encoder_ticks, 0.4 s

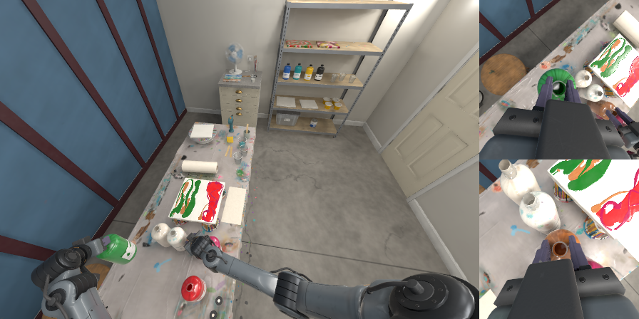R joints 14 -8 -30 60 13 -42 5, 565 9 187, 55 14 -82, 25 -97 0, 39. L joints 27 -6 16 81 -3 -73 -20, 681 287 397, 56 -8 -82, -14 -99 0, 27. Torso joints 786. Base. Head -36 48. Camera 224 -46 1078, 54 -39 -74, -59 -81 0
2210,1952,1708,2730,2193,1571,2108,39,2351,1981,2231,2974,2009,1212,1821,27,786,0,0,2048,1639,2595

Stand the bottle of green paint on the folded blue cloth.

2209,1953,1708,2733,2193,1570,2107,0,2352,1981,2231,2978,2008,1210,1821,0,786,0,0,2048,1639,2595
